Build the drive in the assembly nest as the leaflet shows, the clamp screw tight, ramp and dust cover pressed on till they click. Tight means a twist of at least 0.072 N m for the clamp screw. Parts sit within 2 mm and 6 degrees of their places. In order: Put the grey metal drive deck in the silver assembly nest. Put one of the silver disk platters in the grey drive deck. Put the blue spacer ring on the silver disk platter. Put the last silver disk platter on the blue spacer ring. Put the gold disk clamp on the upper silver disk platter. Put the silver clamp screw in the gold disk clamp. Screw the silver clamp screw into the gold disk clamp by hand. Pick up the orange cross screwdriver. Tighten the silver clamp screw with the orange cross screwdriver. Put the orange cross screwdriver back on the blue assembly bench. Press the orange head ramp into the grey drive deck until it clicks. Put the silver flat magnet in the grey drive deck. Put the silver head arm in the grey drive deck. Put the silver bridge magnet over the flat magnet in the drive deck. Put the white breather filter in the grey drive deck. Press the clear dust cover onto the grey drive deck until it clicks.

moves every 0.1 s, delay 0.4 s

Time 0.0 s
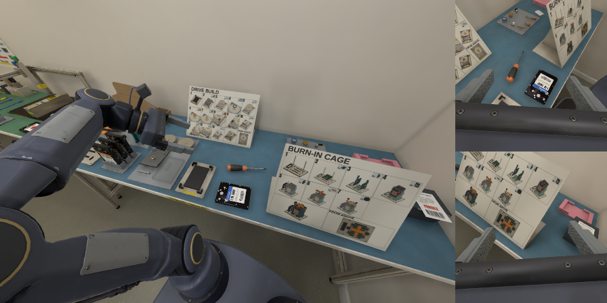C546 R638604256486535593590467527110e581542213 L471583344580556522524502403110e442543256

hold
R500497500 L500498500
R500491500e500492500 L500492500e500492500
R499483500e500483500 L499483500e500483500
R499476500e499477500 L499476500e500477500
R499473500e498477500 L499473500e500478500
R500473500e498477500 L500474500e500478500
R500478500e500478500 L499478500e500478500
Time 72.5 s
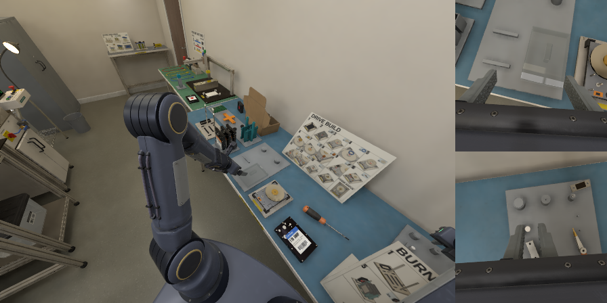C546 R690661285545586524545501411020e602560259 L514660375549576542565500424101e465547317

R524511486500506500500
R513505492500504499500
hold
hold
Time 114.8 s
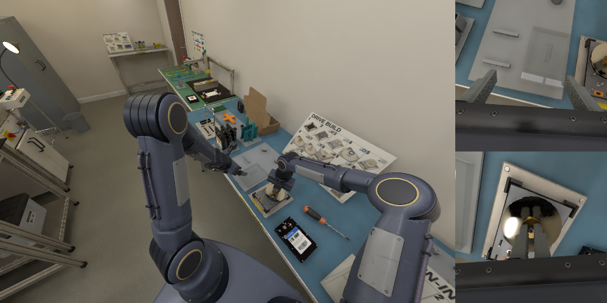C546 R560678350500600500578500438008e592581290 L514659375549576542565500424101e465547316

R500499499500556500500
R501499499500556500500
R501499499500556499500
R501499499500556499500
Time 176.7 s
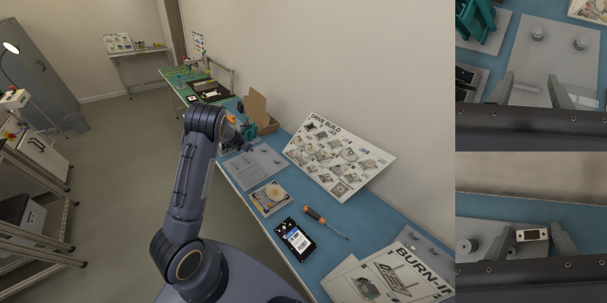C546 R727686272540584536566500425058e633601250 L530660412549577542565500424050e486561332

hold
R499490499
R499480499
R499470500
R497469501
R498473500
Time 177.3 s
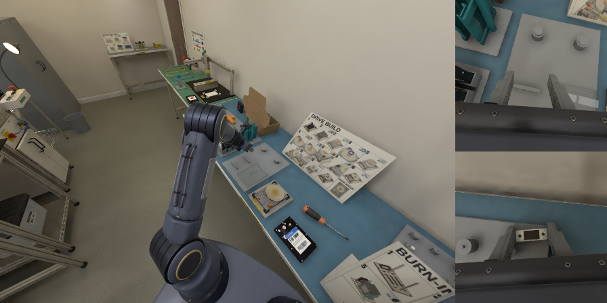C546 R727686272540584536566500425047e633601250 L530660412549577542565500424050e486561332

R499480500
R499489500
hold
hold
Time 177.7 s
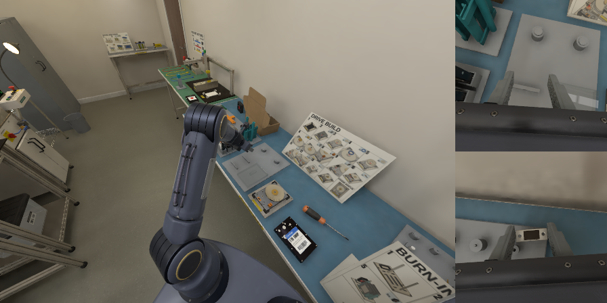C546 R727676272541584536566500425047e631595250 L530660412549577542565500424050e486561332

hold
R487496508501497499500
R474494518501493499500
R461491528500491500500
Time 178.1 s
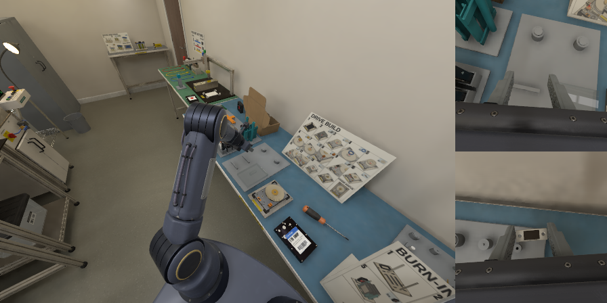C546 R727671272540584536566500425047e630593250 L530660412549577542565500424050e486561332

R455491532499489501500e479470513
R452491534499488500500e479471512
R451491535500487500500e479473509
R451491535500488500500
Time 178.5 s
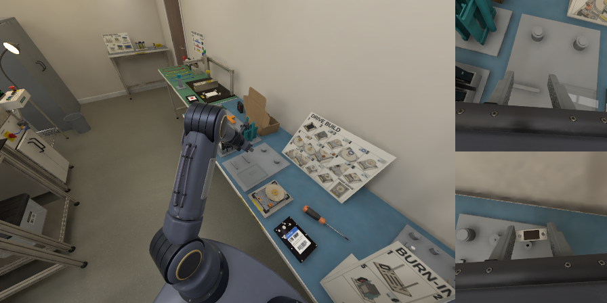C546 R720670277539583539571500429047e628588251 L530660412549577542565500424050e486561332

R451491534500488501500
R451491535500487501500
R451491534500487500500
R451491534500488500500
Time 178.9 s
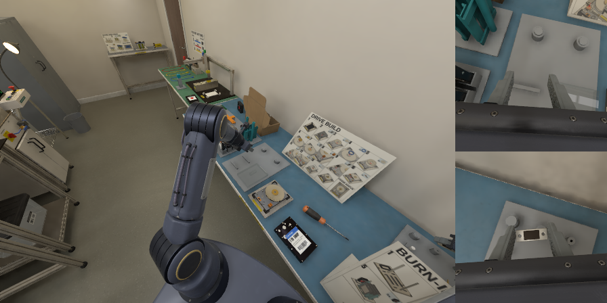C546 R701667291532584544582499442047e619575255 L530660412549577542565500424050e486561332

R451490534500488500500
R451491535500487501500
R452491534500487500500
R452492534500488500500
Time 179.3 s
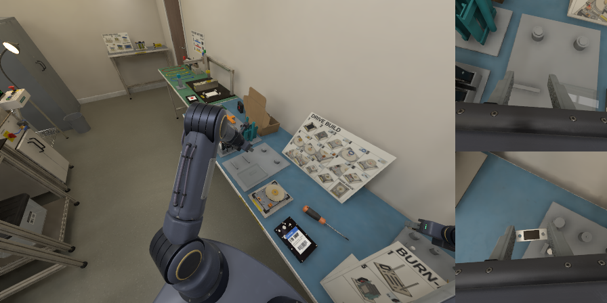C546 R682663305524584549590499457047e611566256 L530660412549577542565500424050e486561332

R450491535500488500500
R451491534500488500500
R452491533500487500500
R451493534500487501500
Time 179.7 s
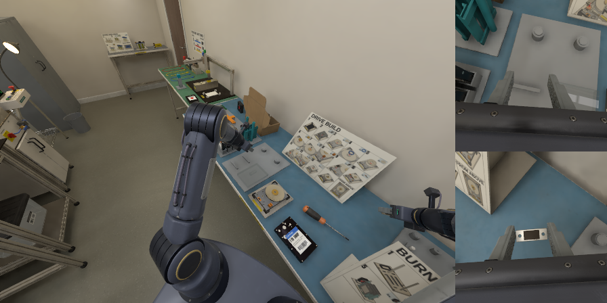C546 R662660320515584552597499474047e603560258 L530660412549577542565500424050e486561332

R451496534500488501500
R451502534500488500500
R453509532500488500500
R454517531500488500500
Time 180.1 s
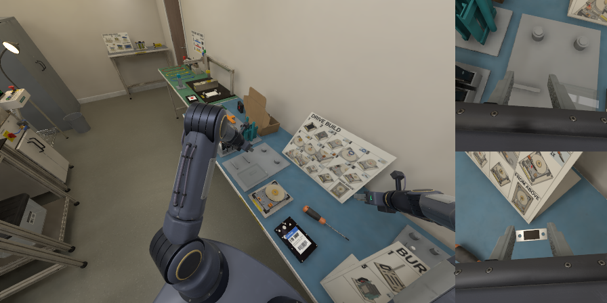C546 R643657334506584554600499491047e596556261 L530660412549577542565500424050e486561332

R455522531501488500500
R457524529501489500500
R458527528500490500500
R468534521500492500500
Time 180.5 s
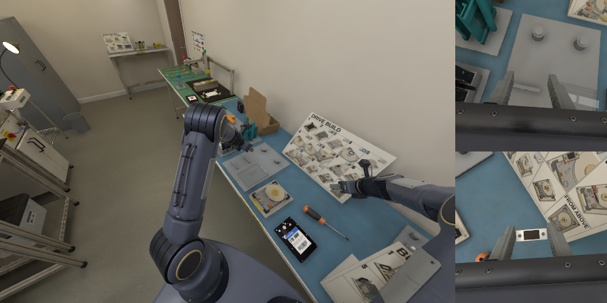C546 R623659348496584554600499509047e591557268 L530660412549577542565500424050e486561332

R478541514500494500500
R491538506
R497529501
R500515499
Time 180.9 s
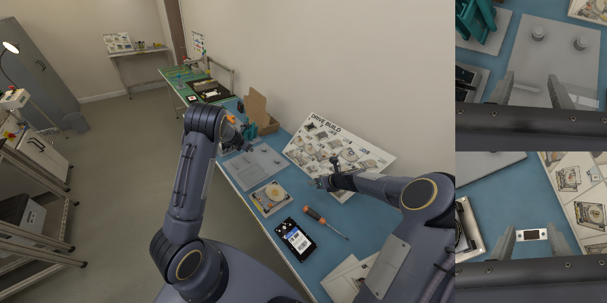C546 R608668359489584553598499522047e589564278 L530660412549577542565500424050e486561332

R500505498
hold
hold
hold
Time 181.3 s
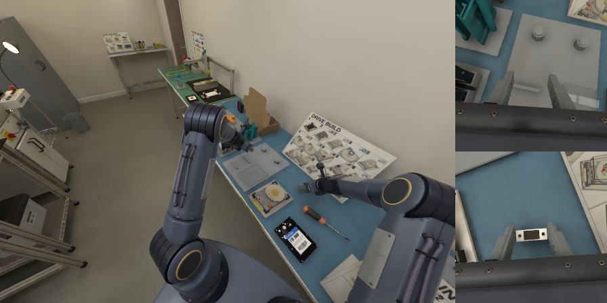C546 R602684363486584552596499527047e592574285 L530660412549577542565500424050e486561332

hold
hold
R501499498
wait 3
R500501499
R501503499
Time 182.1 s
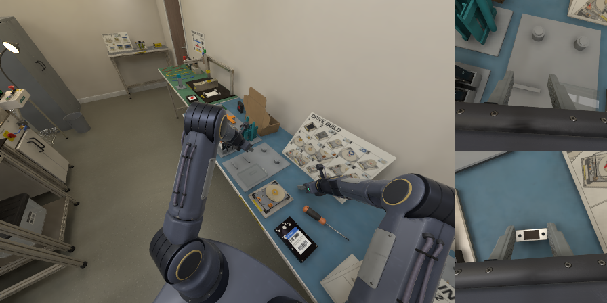C546 R602685363486584552596499527047e594575285 L530660412549577542565500424050e486561332

R501505499
R500505499
R500505499
R500504499
R499503499
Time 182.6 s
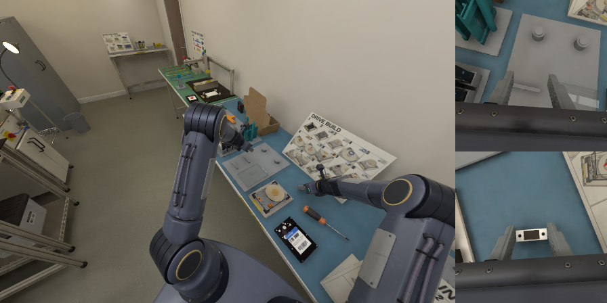C546 R603686363486584552596499527047e594575285 L530660412549577542565500424050e486561332

hold
hold
R499502499500500500515
R499502499500500500509
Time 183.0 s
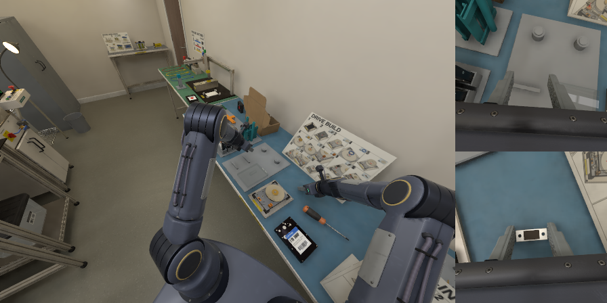C546 R603688363486584552596500527047e595577285 L530660412549577542565500424050e486561332

hold
hold
hold
hold
hold
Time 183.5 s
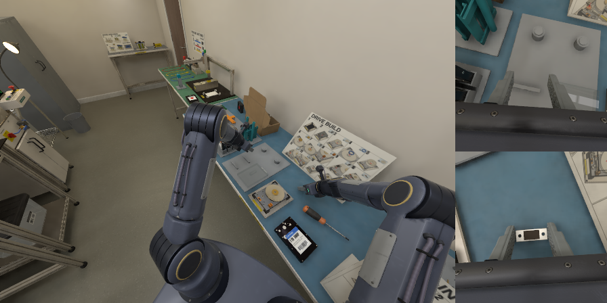C546 R603688363486584552596500527050e596577285 L530660412549577542565500424050e486561332

hold
hold
hold
R499495499 L509501491500502500480
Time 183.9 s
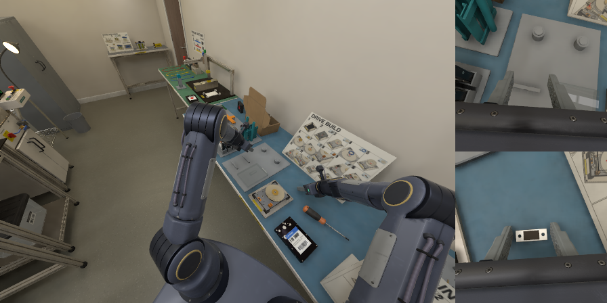C546 R603688363485584552596500527056e596577285 L530660412549577542565500424050e486561332

R499487499 L520503482500504500500
R499475499 L532505472500506500500
R500468497500499499470 L537506468500507500500
R507465490500495499500 L540506465500508500500e516501494
R514469481499490499500 L541507464500508500500
R522481472498485498500 L542507463500509500500
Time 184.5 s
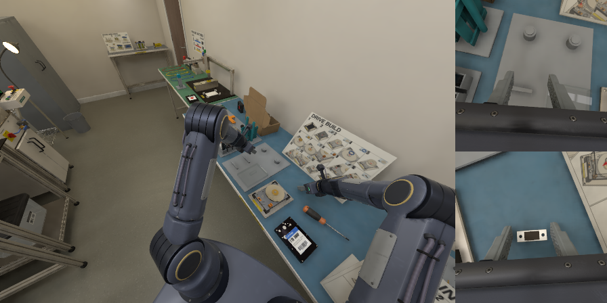C546 R603684363485584552596500527056e594575285 L536661407550577540562500422050e487560331

R525493467498482498500 L542507463500509500500
R527499465498481498500 L541507465500508500500
R527500464498480498500 L541507464500508500500
R526499465497480498500 L540506465500508500500
